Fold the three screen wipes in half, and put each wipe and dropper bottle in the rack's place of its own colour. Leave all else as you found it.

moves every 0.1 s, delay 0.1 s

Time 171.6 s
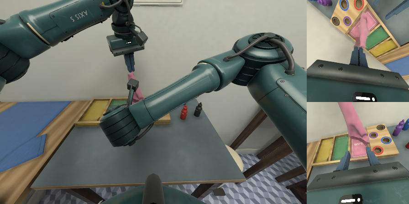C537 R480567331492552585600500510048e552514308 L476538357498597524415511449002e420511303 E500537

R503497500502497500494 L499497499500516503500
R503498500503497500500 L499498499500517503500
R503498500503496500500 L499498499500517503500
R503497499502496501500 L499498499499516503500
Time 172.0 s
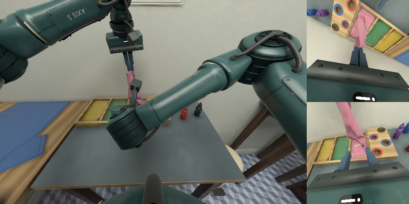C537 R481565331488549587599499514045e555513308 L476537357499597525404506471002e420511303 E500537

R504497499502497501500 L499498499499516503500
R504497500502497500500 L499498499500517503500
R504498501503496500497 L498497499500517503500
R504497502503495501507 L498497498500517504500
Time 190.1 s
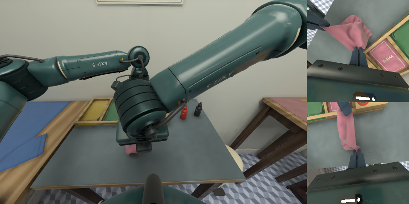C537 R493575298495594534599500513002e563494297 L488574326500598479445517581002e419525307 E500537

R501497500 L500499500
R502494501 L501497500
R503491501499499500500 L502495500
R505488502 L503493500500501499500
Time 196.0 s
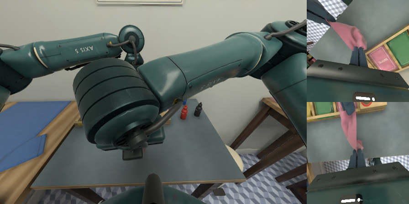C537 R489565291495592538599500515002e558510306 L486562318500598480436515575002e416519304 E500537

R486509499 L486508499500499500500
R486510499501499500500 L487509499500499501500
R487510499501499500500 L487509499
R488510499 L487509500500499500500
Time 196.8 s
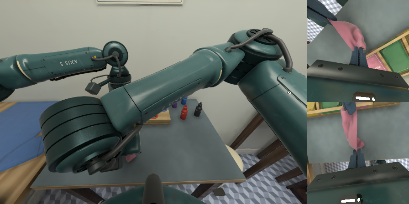C537 R477574291494591540599499517002e546513307 L474570318500598480433515573002e405524300 E500537

R488512500500499501500 L488510501500498500500
R488512499500498501500 L488511501
R488512499 L488511501500499501500
R489512500501498500500 L489511500
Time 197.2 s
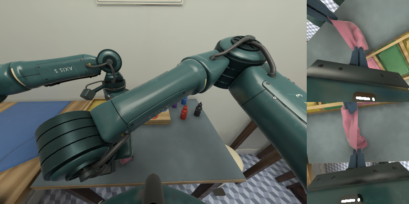C537 R473578291492591540598500519002e541515307 L470574318501598480432515572002e400527298 E500537

R489512500 L489512500500499500500
R489513500500498500500e489511501 L489512500500499500500
R488513500 L489512501
R489513500500498500500 L490511501501499500500
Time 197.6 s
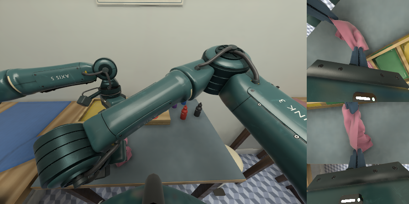C537 R467585291491591540598500522002e536519307 L464581318500598480431515571002e397530296 E500537

R488513500 L489511500500498500500
R488512500501498501500 L488510500
R488511500 L488510500
R488510499500498500500 L488509500
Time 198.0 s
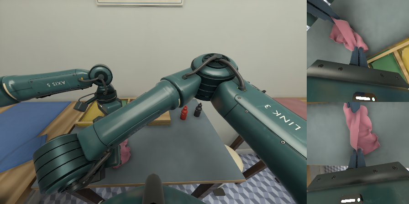C537 R462591291490591541597500524002e531523306 L460585318501598480430515570002e393532293 E500537

R487510499 L487508500
R487508499500499500500 L487507501
R489507500500499500500 L489505501
R492505500 L492504500
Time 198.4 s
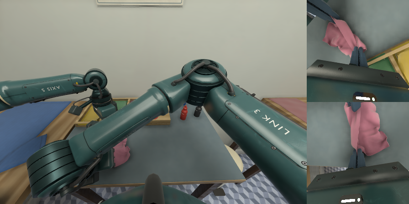C537 R457594291489591541597500526002e527525305 L454589318501598480430515570002e389534290 E500537

R495503500 L494503500
R497501500
L499500500
hold
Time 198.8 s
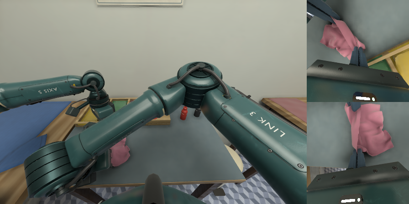C537 R455596291489591540596500526002e524526304 L452590318501598480430515570002e388535289 E500537

hold
R500498500500499500500 L499498500500499500500
R499496501 L498496499500499499500
R498494501501498500500 L496494499499498497500
R498492502501497500500 L495493499498497496500
R497491502501497501500 L494492499498496496500
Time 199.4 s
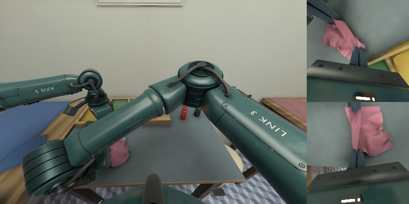C537 R454594291489591541596500528002e525526304 L451588318503598480429516568002e386535287 E500537

R497491502500497501500 L493492498498496496500
R496492501500496500500 L492493498498495495500
R495493502501496500500 L491494499498495494500
R493494501501496500500 L491495499498495494500
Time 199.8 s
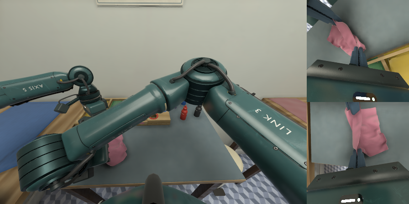C537 R453590292486590540594500533002e526524304 L448585317511597477426523563002e383535283 E500537

R493494501501495500500 L491496499498495495500
R492495500500495500500 L490497500499495495500
R491496501500496501500 L490497500500495495500
R491497500500496501500 L490498499500495495500
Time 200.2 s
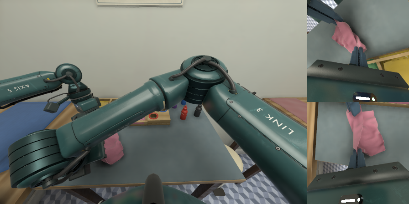C537 R450588292484590541592500538002e525523303 L445583317519595476424530558002e378536277 E500537

R493498500501496500500 L492498499500495495500
R494499500500497500500 L493499500500496496500
R495500500500498500500 L495500501500497498500
hold
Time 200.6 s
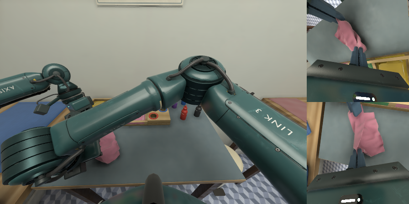C537 R447587292481590540590500544002e524523303 L441582316528593478422536552002e375537272 E500537

R500500500500499500500
hold
hold
hold
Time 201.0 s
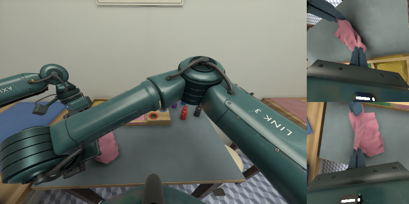C537 R446587292480590539589500545002e524523303 L440582317529593479422536551002e375537271 E500537

L500500500500500500514
L500500500500500500510
hold
hold
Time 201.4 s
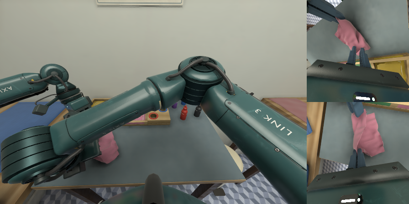C537 R446587292480590539589500545002e524523303 L440582317529593479422536551012e375537271 E500537

L499499501
L496499503499499499500
L494498504499499500510
L493496504500498502500
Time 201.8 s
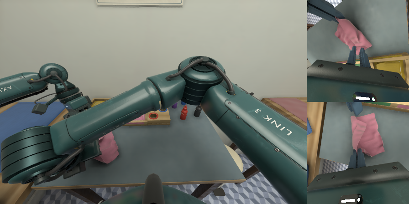C537 R446587292480590539589500545002e524523303 L439582317530593478422537550012e375537271 E500537

L495493503501496503500e500493499
L496492503501496503500
L497493503501496503500
L497493502501496503500
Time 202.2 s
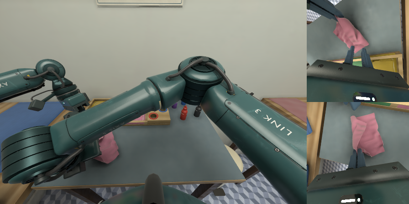C537 R446587292480590539589500545002e524523303 L437580319527594480418534547022e375536271 E500537

L498493501501497504500
L498492502501497504500
L499492502501497504500
L498492501501497503500
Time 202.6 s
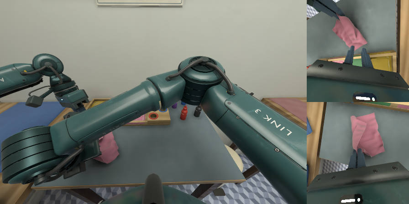C537 R446587292480590539589500545002e524523303 L436576320523596483414528543022e375534271 E500537

L498493501501497503500
L499496501
hold
hold
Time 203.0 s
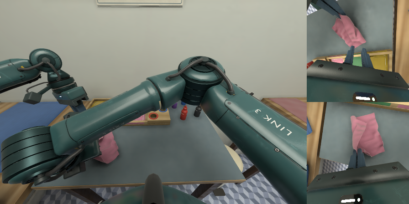C537 R446587292480590539589500545002e524523303 L435574320520597485412525540022e375533272 E500537

R501500498499500500500
R503499497497499501500
R505499496495498502500
R507499496493498502500
R508499496492498502500
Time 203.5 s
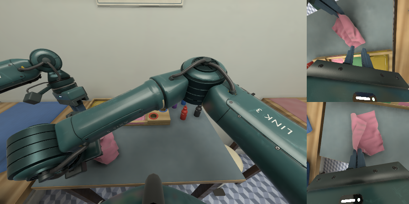C537 R447587291478591536589503546002e526524304 L435574320520597485412525540022e375533272 E500537

R509499496491497502500
R509500497491497503500
R509500497490497504500
R508501499490497504500
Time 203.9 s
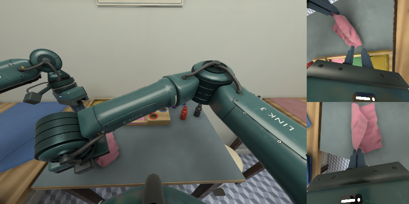C537 R451587289474594523587512548002e533527308 L435574320520597485412525540022e375533272 E500537

R508501501491498504500
R508502503491498504500
R508502504491497504500
R508502505491497505500
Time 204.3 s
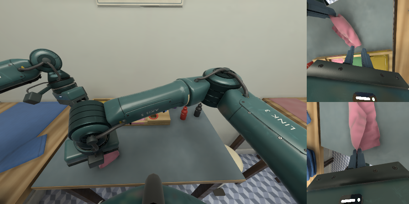C537 R454587289469594511584522549002e543533311 L435574320520597485412525540022e375533272 E500537

R507502506491497505500
R507504505491497505500
R507505505491497505500
R507505505492497505500
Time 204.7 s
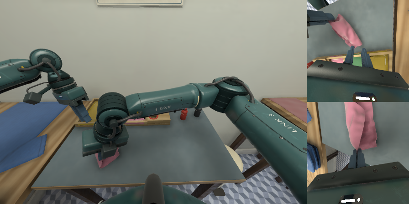C537 R458588292461592495580536549002e552539313 L435574320520597485412525540022e375533272 E500537

R507505505491498505500
R507507504491498505500
R506508503492497505500
R506508503493497505500
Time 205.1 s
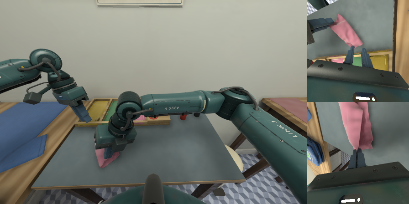C537 R461591293455587482575548546002e560547312 L435574320520597485412525540022e375533272 E500537

R505508504493498504500
R504507503495499503500
R502505501496499502500
R501502500
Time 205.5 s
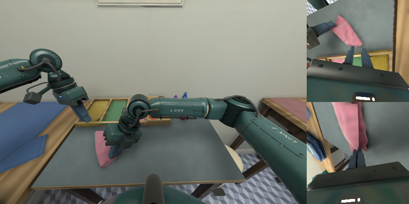C537 R462594295451583472570556544002e565554311 L435574320520597485412525540022e375533272 E500537

hold
hold
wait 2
R499499500501501501500
R498497500503502501500
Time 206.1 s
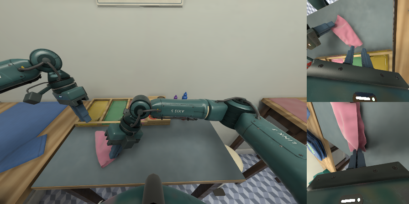C537 R463594295450582470569558543002e565555311 L435574320520597485412525540022e375533272 E500537

R497495500505503501500
R496494499506504502500
R496493499507505503500
R496492499508505503500
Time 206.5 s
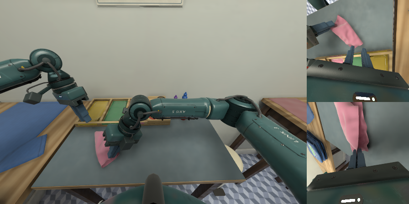C537 R462593295448582476570557543002e565553311 L435574320520597485412525540022e375533272 E500537

R496493499508505503500
R496494498508506503500
R497495498508506504500
R498495498508506504500
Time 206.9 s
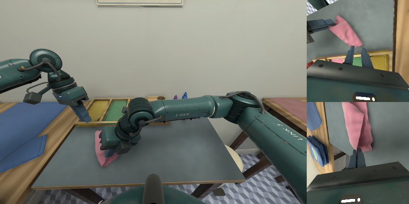C537 R460590294443582490571555544002e566549312 L435574320520597485412525540022e375533272 E500537

R498495499508506504500
R498495499508505503500
R499497499507505503500
R499498499506504503500
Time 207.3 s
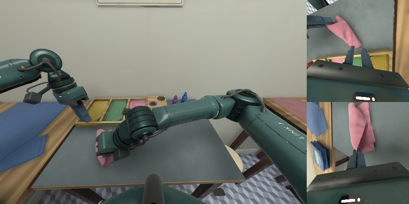C537 R459587294438578506572553545002e565548312 L435574320520597485412525540022e375533272 E500537

R499498499505503502500
R499498500504502501500
R500499499502501501500
R500500500
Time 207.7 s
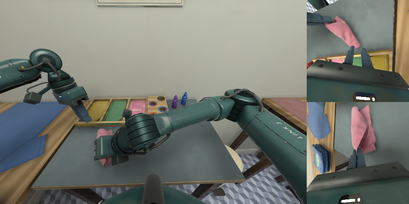C537 R459587293437576515573552545002e564548312 L435574320520597485412525540022e375533272 E500537

hold
hold
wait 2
R498499499500500499500
R496499498500500498500
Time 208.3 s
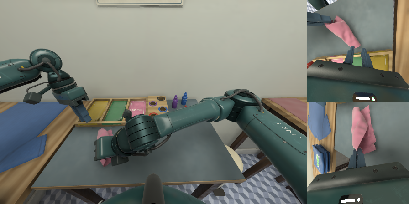C537 R459587293436575516572552545002e564548312 L435574320520597485412525540022e375533272 E500537

R493498497500500497500
R492497496500500496500
R491497494500501494500
R491499494500501494500
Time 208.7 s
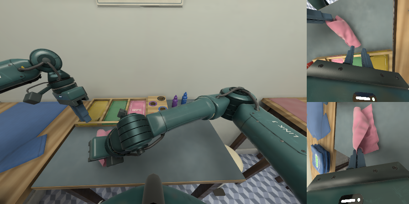C537 R456586292439578516575549545002e559546313 L435574320520597485412525540022e375533272 E500537

R493500493500501494500e480488500
R495500492500502494500 Le500499499
R496501491499502493500
R498502490499503493500
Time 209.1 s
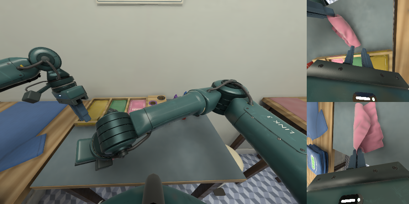C537 R453584289447583517580542544002e550540312 L435573320520597485412525540022e375532272 E500537

R499505489499503493500
R499507488498503494500 L500500500
R500508489497503495500
R501508491497502497500
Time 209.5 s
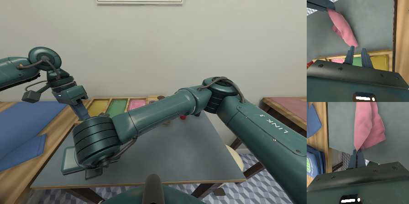C537 R452586285456588517585535539002e543538311 L435573320520597485412525540022e375532272 E500537

R502508493497502499500
R503508495497502500500
R504506497
R503504499499501501500
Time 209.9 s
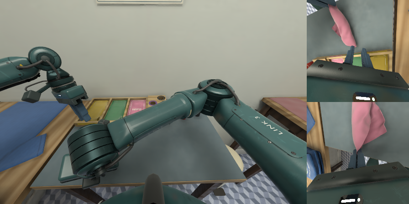C537 R453590281459590515587534535002e541540311 L435573320520597485412525540022e375532272 E500537

hold
R500501500
hold
hold
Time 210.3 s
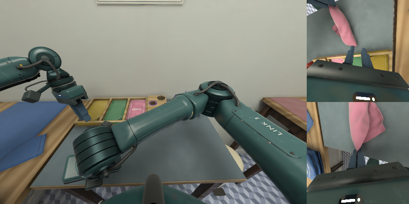C537 R454591281458590514587535534002e542541311 L435573320520597485412525540022e375532272 E500537

hold
hold
R501497501499499499500 L499499501501498501500
R502493502499497498500 L497498502501495502503
R504488504499496497500 L495497502501492502500
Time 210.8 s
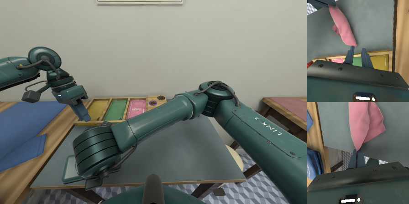C537 R454591281459590513587535534002e542541311 L435573320520597486411524539022e375532271 E500537

R506485505499494496500 L494497503501489503500
R507483507498493495500 L493496503501486504500
R508481509498492495500 L493495504500484504504
R509481509498492495500 L493495503500483504500
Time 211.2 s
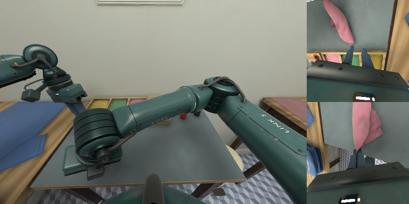C537 R456585283463592508586531541002e545538312 L433571321517598490405519525025e375531270 E500537

R510481509499492495500 L495496502500483504500
R510482509499492495500 L497497501500484504500
R510482508499492495500 L498497501499484504500
R511483508500492495500 L499498500497485503500
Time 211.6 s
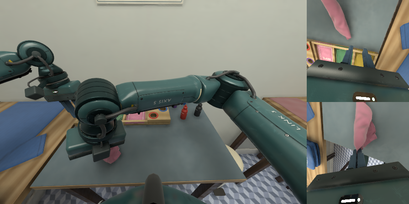C537 R461576287469595502582526551002e548534312 L430569322514599494401514501029e375530269 E500537

R513483508500492495500 L500498500496484503503
R513484509500493496500 L500499499495484503500
R512485509500493496500 L501498499494485503500
R512486508500492496500 L501498498493485502500e503494505
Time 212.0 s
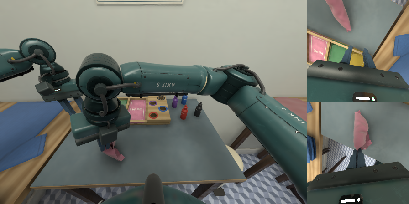C537 R466569291475597499578521560002e550530312 L430569322511599491403508477032e376529271 E500537

R513487508500492495500 L502498498493485501500
R514486508500493496500 L503499498492485500500
R514487508500493496500 L504500498492485499505
R514487508501492496500 L504499499492485498500
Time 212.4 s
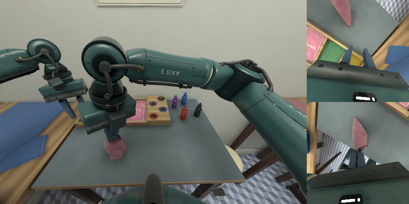C537 R470565294481598496572517567002e553528312 L430569321511598484409504458032e377529273 E500537

R513488507501492496500 L505499498492486497500
R512488508500493496500 L505499498492486496500
R512489508500493496500 L505499499493485496500
R512489508501493497500e506489497 L506498499494485495500
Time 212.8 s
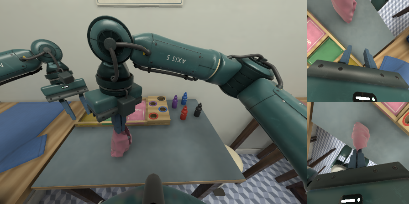C537 R476559297486599495565513575002e555525311 L432569320519595476421500439037e377529274 E500537

R512489508501493497500e508482495 L508499498495485494500e497501494
R511488508501493497500e508479494 L509499498495485494500
R511488508501492497500e507479494 L509499498495485494500
R511490508501492497500 L511499497495485493500
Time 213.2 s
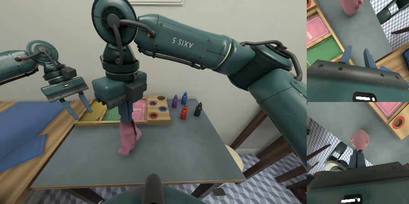C537 R482553301492600495556508582002e558518309 L436567319534590473438499421037e376529272 E500537

R510490509500493497500e505486494 L514499496496485492500
R510491509500493497500e506483493 L515498495496486492500
R510491508501493497500e506482492 L516498495496486492504
R511491508502493497500 L517498495497486491500
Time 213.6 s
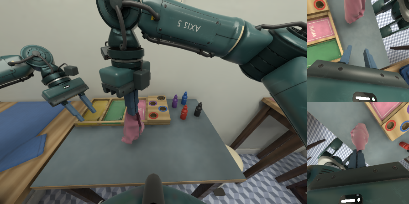C537 R487549305497600495547506588002e561511307 L441567317549584476457499410037e374531269 E500537

R511491508501493497500e506489494 L517498495497485490500
R510491508501494498500e506488494 L517498495497485490500
R510492508501494498500e506488494 L518499495497486490500
R509493507501494498500 L517499495498488491500
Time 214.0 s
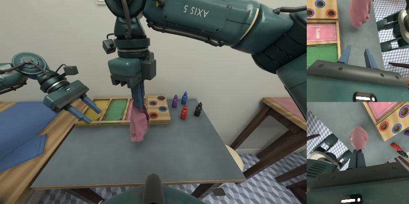C537 R491545308501600497539503592002e563506304 L449566315564575485477499403041e371534263 E500537

R508494506501495498500e503492495 L514499496499489492503
R506495505501496499500e503491494 L511499497500491494500
R504497503500497499500 L508499498500494496500
R502499502 L504499499500498498496
